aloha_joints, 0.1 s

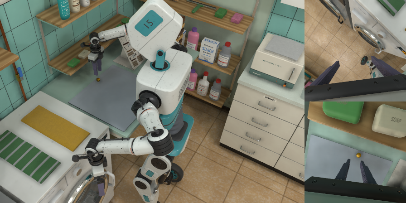R joints 96 28 -110 65 -78 77 33, 582 -221 907, 0 0 -100, 2 -100 0, 40. L joints 55 136 -78 130 101 -64 35, 149 517 947, 0 0 -100, 64 -77 -1, 128. Torso joints 385. Base. Camera -324 1156 2254, 24 -67 -71, -92 -39 5
[0.960, 2.369, -1.362, 2.273, 1.757, -1.125, 0.607, 1.00, 1.670, 0.495, -1.918, 1.142, -1.358, 1.340, 0.584, 0.31, 0.385, 0.000, 0.000, 0.000]

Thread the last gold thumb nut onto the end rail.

[0.960, 2.370, -1.362, 2.273, 1.757, -1.125, 0.607, 1.00, 1.598, 0.470, -1.919, 1.039, -1.376, 1.291, 0.480, 0.31, 0.385, 0.000, 0.000, 0.000]
